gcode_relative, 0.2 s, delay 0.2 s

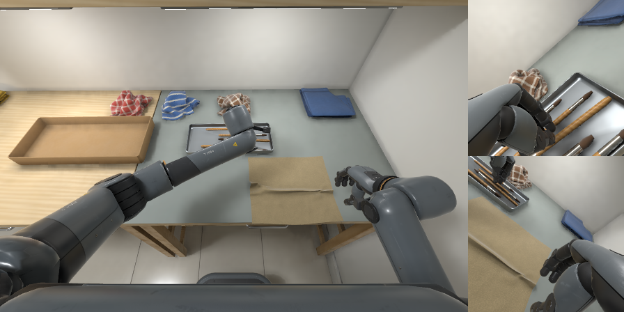R 377 -325 94, 0 0 -100, 100 0 0, 40, tips 17 18 124, 26 75 124, 6 75 124, -15 75 121. L 645 -35 43, 5 0 -100, -100 7 -5, 0, tips 16 -41 123, 24 -53 125, 6 -52 124, -13 -40 66. Base. Head 0 54. Camera 123 0 629, 58 0 -81, 0 -100 0

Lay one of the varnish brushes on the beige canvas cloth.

T1 G91 G1 X0.0 Y0.0 Z0.0 A0.0 B0.0 C0.0 S40.1
T2 G91 G1 X-0.3 Y2.0 Z-1.9 A0.0 B1.5 C1.0 S0.0
T2 M100 (thumb) -0.5 3.0 0.2
T2 M100 (index) -0.3 -3.4 0.6
T2 M100 (middle) 0.0 -3.5 0.3
